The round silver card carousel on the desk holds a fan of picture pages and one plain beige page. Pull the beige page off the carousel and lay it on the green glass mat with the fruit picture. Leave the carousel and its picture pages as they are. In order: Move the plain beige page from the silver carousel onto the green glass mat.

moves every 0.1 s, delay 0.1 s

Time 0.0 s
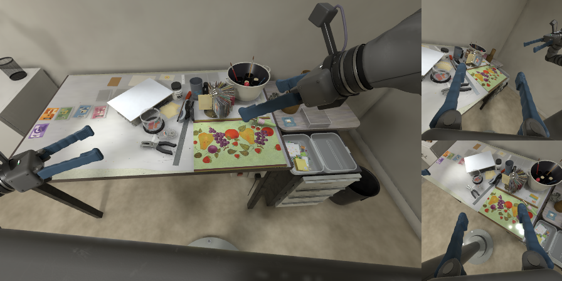C554 R529571330454573551573498569124e631564286 L423595319579507561560472425124e403630213

hold
L504502506500501502500
L509504516500502504492
L517507529499504507500
L523509540499505510487
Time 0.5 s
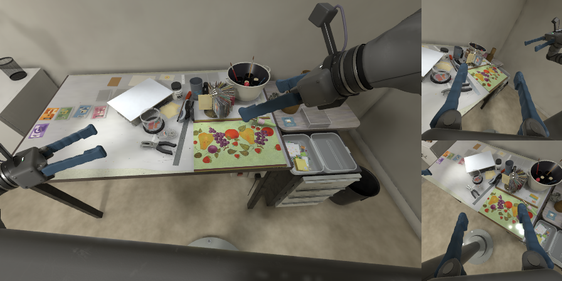C554 R529571330454573551573498569124e631564286 L425596322580509560560473424116e401630214

L527511548499506513500
L529512553499507514484e469493558
L530513556499508515500e471490565
L531513558499508515483
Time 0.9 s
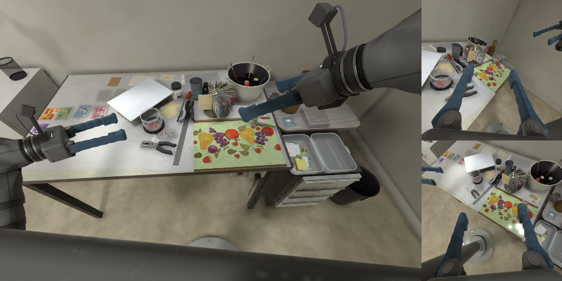C554 R529571330454573551573498569124e631564286 L434599337582520553556480420087e392629229

L530514559499508515500
L530514559499508515484
L529514558499508515500e488477573
L529514558499509514489e496476574
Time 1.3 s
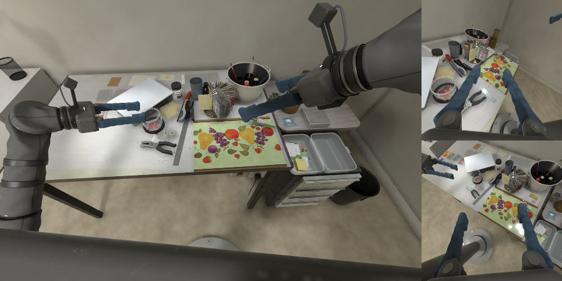C554 R529571330454573551573498569124e631563286 L444604356583534544550488414055e384623252

L529515558499509514500e503475573
L529516558499510514495e509473573
L529516558499510514500e516471571
L530517558499510513500
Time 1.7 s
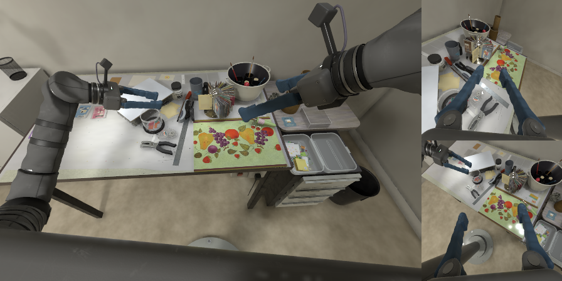C554 R529571330454573551573498569124e631563286 L454609375581547534542494409040e384615276

L530518557499510513500
L531520556499511513500
L532522554499511513500
L533525552499511512500
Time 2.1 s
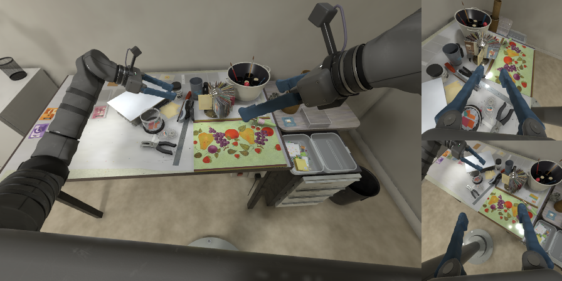C554 R529571330454573551573498569124e631563286 L463615393578559523530498405040e392605299

L533528547500511512500
L533530540500510511500
L530529530500508509500
L525527520
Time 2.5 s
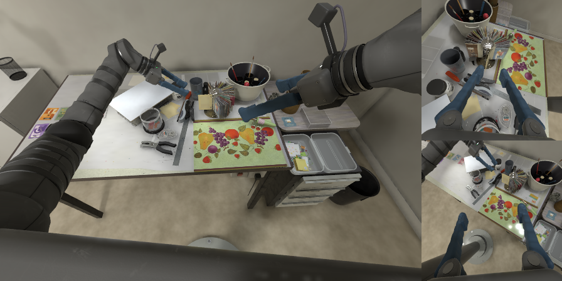C554 R529571330454573551573498569124e631563286 L473623407573567514519499402040e408592317

L518520511500502503500
L510512505
hold
hold
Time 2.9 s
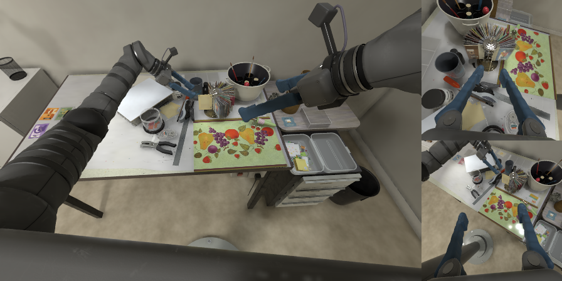C554 R529571330454573551573498569124e631564286 L479630412570571510515500401040e419587323

hold
L502502500
L510510501
L519519503
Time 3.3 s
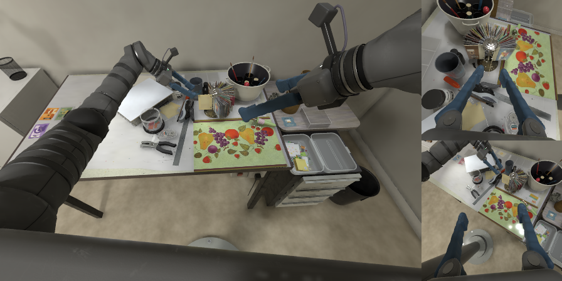C554 R529571330454573551573498569124e631564286 L480631412570571511515500401040e419587323

L527526503
L528528504500500500460
L523523502
L516516502
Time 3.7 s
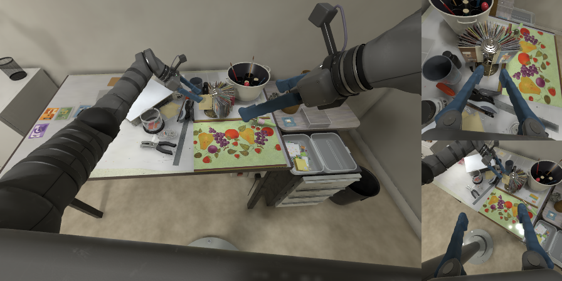C554 R529571330454573551573498569124e631564286 L488639413570571510515500401040e426588324

hold
hold
L501501500
hold
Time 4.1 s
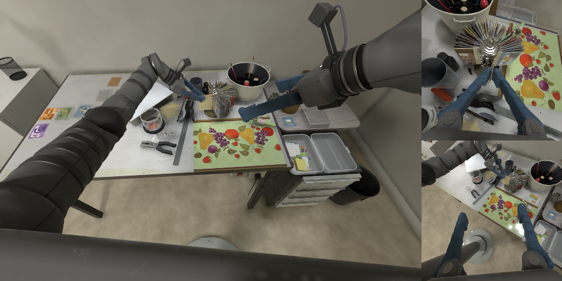C554 R529571330454573551573498569124e631564286 L491642413570571510515500401000e430587325

hold
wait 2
L497500500
L492500500
L485498498e489507496
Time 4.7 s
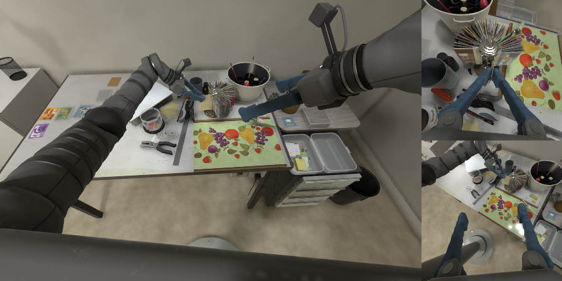C554 R529571330454573551573498569124e631564286 L491642413570571510515500401000e430588325

L479495497
L476487496
L477480497500500500500
L483482497
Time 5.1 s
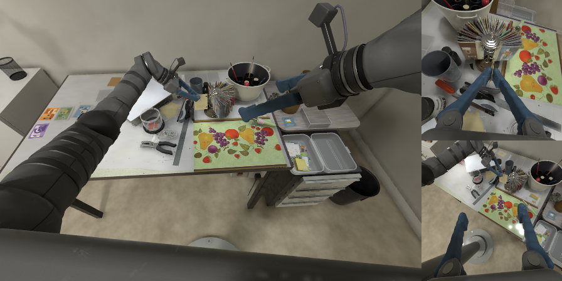C554 R529571330454573551573498569124e631564286 L484639413570571511515500401000e426589323

L491489498
hold
L500499500
hold
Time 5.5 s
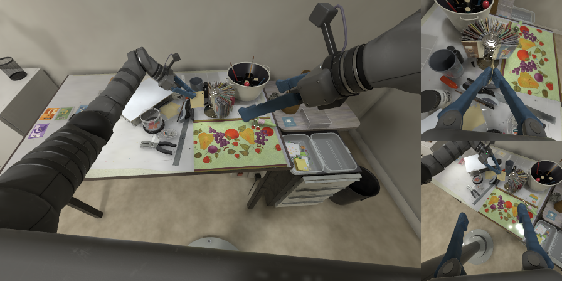C554 R529571330454573551573498569124e631564286 L481636412570571511515500401000e421589323

hold
L500497492504501500500
L501494483509503500500
L503493472514504500500
L508492464518506499500
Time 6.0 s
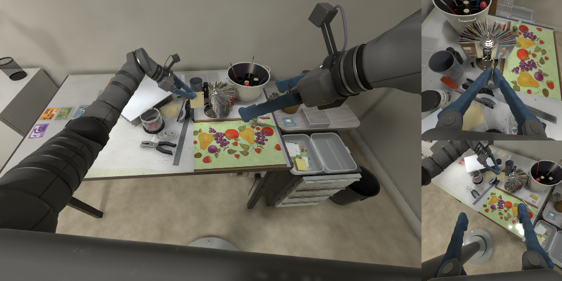C554 R529571330454573551573498569124e631564286 L481635409570571514514506401000e418592320

L515494459521507499500e471544457
L520497457522508499500
L526500457523509498500
L528504459523509499500
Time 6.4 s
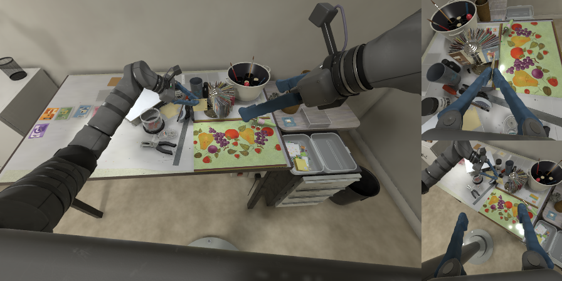C554 R529571330454573551573498569124e631564286 L485633396571566525507529404000e407606307

L531508461524509499500
L532511463524508499500
L533514465524508498500e505533459
L534517467523508499500e509531460
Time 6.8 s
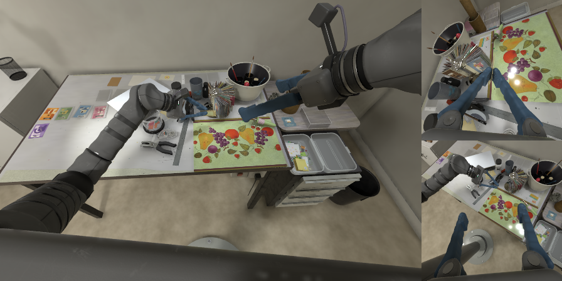C554 R529571330454573551573498569124e631564286 L495636384574558534498553415000e404617294

L534521470523508499500
L533525472523508499500
L529528476522507499500
L525529480520506499500
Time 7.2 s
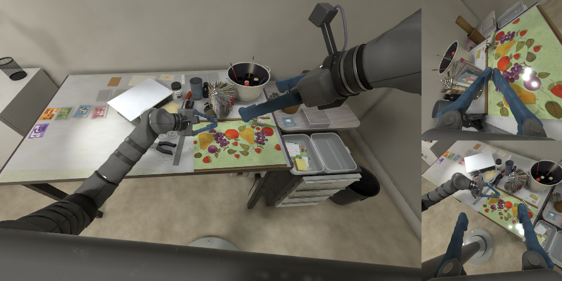C554 R529571330454573551573498569124e631564286 L506643374578547541492573432000e407627282

L520529485514504500500
L517528488508503500538
L511523493503501500500
L505517497
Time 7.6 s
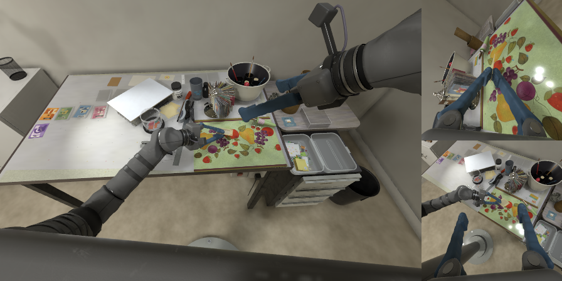C554 R529571330454573551573498569124e631564286 L513652369581540544489583445000e411632273

L501510499
hold
hold
hold
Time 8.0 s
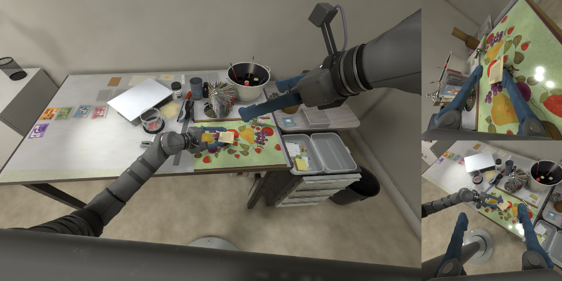C554 R529571330454573551573498569124e631564286 L514655368581540544489583445044e412633272

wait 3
L497501493
L493503486e493503486
L488503477e487503478
L485500472e483502473
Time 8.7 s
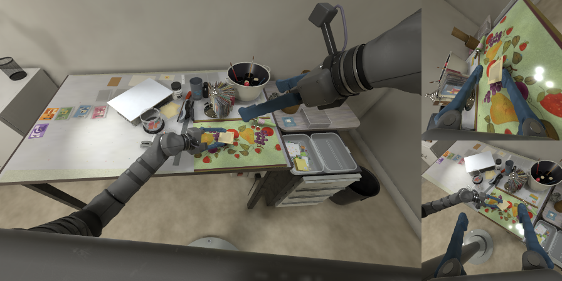C554 R529571330454573551573498569124e631564286 L513656366581540544489583445044e411633270

L483491467e478499472
L482478467500501500526e476497474
L484461470
L488450476500501499540
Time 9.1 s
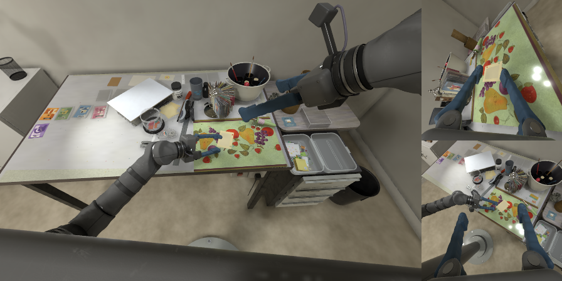C554 R529571330454573551573498569124e631564286 L507653357580540544489583445044e404633262

L492449483500500499540
L495457489500500500530
L497471494
hold
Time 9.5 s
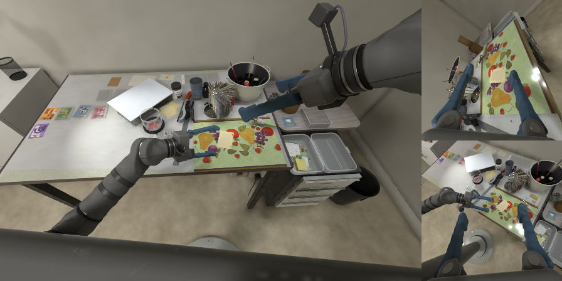C554 R529571330454573551573498569124e631564286 L504638350581539544489583445090e398631260

hold
hold
hold
hold
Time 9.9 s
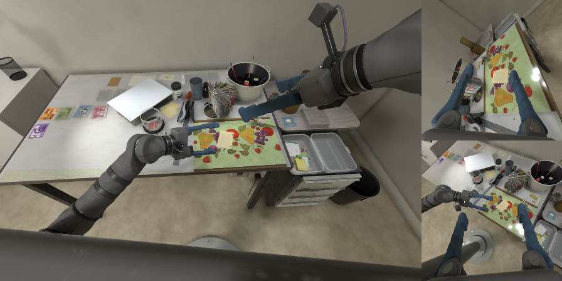C554 R529571330454573551573498569124e631564286 L503634349581540544489583445090e397630261

hold
hold
hold
hold
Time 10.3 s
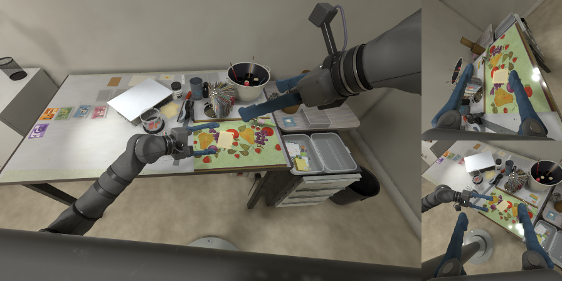C554 R529571330454573551573498569124e631564286 L503634349581540544489583445090e397630261

hold
hold
hold
hold
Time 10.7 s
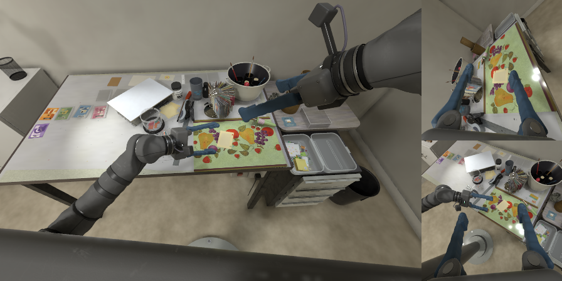C554 R529571330454573551573498569124e631564286 L503634349581540544489583445090e397630261

done
